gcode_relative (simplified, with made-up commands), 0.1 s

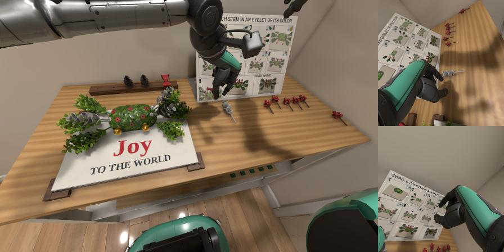R 520 -327 1122, 47 -16 -87, 81 -31 50, 10, tips 15 29 124, 15 65 125, 6 44 74, -10 40 66, -21 39 59. L 489 -209 919, -4 -1 -100, -40 92 1, 11, tips 15 -29 124, 15 -65 125, 7 -44 74, -10 -40 66, -21 -39 59. Base. Head -14 36. Camera 203 -21 1158, 59 -20 -78, -23 -97 7

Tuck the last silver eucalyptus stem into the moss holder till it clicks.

T1 G91 G1 X0.0 Y0.0 Z0.0 A0.0 B0.0 C0.0 S10.6
T2 G91 G1 X-0.9 Y-11.4 Z-7.9 A-0.4 B1.2 C-4.1 S11.1
